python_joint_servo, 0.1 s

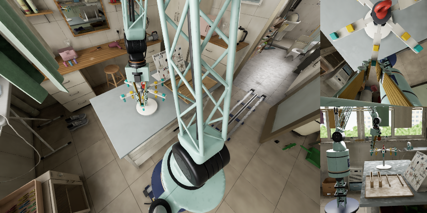R joints 9 21 135 11 37 18, 467 -29 1104, -19 15 -97, -60 -80 -1, 19. Torso joints 221. Base. Camera 38 163 1643, 48 -38 -79, -62 -78 0
arm.servo_j([0.158, 0.359, 2.354, 0.197, 0.651, 0.314])
arm.gripper.move(0.019)
torso.move(0.221)
base.move(0.000, 0.000, 0.000)

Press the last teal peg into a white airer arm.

arm.servo_j([0.159, 0.360, 2.352, 0.197, 0.650, 0.312])
arm.gripper.move(0.029)
